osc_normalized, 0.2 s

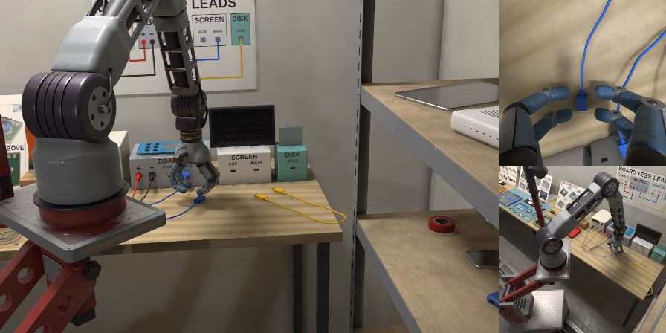R 677 217 838, 0 0 -100, -39 92 0, 32, tips 19 -24 130, 18 24 130, -18 24 131, -18 -24 131. Base. Camera -304 -957 1437, 68 66 -33, 69 -72 -3

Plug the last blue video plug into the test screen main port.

[0.002, -0.008, -0.157, -0.001, 0.001, -0.007, 0.50, 0.000, 0.000, 0.000, 0.000, 0.000, 0.000, 0.000, 0.000, 0.000, 0.000, 0.000, 0.000, 0.000, 0.000, 0.000]
